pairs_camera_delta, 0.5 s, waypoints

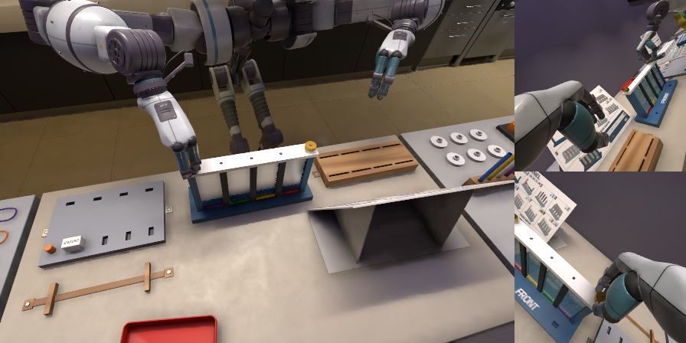R -165 -21 621, 0 65 76, 46 68 -58, 20, tips 20 36 153, 29 77 155, 6 77 155. L 340 -233 746, -19 89 42, 33 -35 88, 31, tips 21 -32 153, 30 -83 155, 6 -84 155. Camera 669, 2 -63 -78

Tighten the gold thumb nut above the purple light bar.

R: position x=+1 y=+2 z=-2 rotation rx=-1.0 ry=+27.4 rz=+35.1 grip=-15 thumb thumb_x=+2 thumb_y=+13 thumb_z=-3 index index_x=+0 index_y=-9 index_z=-3 middle middle_x=+0 middle_y=-5 middle_z=-2 | L: position x=+0 y=+0 z=+0 thumb thumb_x=+0 thumb_y=+0 thumb_z=+0 index index_x=+0 index_y=+0 index_z=+0 middle middle_x=+0 middle_y=+0 middle_z=+0
